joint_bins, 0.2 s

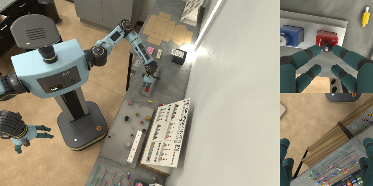R joints -19 131 45 121 132 -85 -38, 357 -202 399, 0 0 -100, 0 100 0, 112, tips 19 -66 131, 19 66 131, -19 66 131, -19 -66 131. L joints 82 126 -111 113 -97 63 -53, 192 555 100, 0 0 -100, 74 -67 0, 16, tips 19 16 131, 19 -16 131, -19 -16 131, -19 16 131. Torso joints 724. Base. Camera 711 15 1198, -37 35 -86, 51 85 13

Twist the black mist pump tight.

128 128 128 128 128 128 128 255 128 128 128 128 128 128 128 128 128 128 128 128 134 124 126 127 126 132 214 37 128 128 128 128 128 128 128 128 128 128 128 128 128 128 128 128
